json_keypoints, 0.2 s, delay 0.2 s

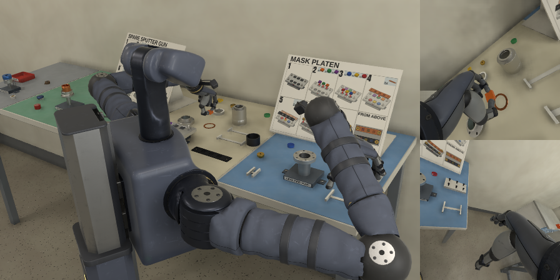R 449 -204 196, 0 0 -100, 100 0 0, 96, tips 15 -12 123, 21 106 124, 4 106 125, -13 107 122, -28 104 102. L 449 611 53, 0 1 -100, -84 -54 -1, 9, tips 18 -30 107, 18 -63 108, 6 -45 62, -10 -42 56, -22 -42 51. Base. Camera -210 -916 785, 35 82 -45, 91 -42 -5
{"right": {"points": [449.1, -204.1, 316.3, 390.9, -204.1, 196.4, 506.9, -204.2, 196.2], "thumb": [15.0, -11.9, 123.1], "index": [21.1, 105.6, 124.2], "middle": [4.0, 106.2, 125.3], "ring": [-12.5, 106.7, 121.6], "little": [-28.1, 104.3, 102.2]}, "left": {"points": [449.3, 610.1, 172.9, 437.1, 603.4, 52.8, 461.6, 619.0, 53.0], "thumb": [17.7, -29.9, 106.5], "index": [17.8, -62.7, 107.9], "middle": [6.2, -45.4, 62.3], "ring": [-10.0, -42.4, 56.0], "little": [-21.9, -41.6, 50.7]}, "base": [0.0, 0.0, 0.000]}

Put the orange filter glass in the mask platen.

{"right": {"points": [449.1, -204.4, 316.2, 391.1, -204.4, 196.2, 507.1, -204.5, 196.2]}, "left": {"points": [360.8, 584.3, 178.8, 352.4, 579.1, 58.8, 369.6, 589.3, 58.8], "thumb": [17.6, -35.1, 104.0], "index": [19.1, -55.3, 104.5], "ring": [-10.5, -41.9, 56.7], "little": [-21.5, -41.6, 50.6]}}
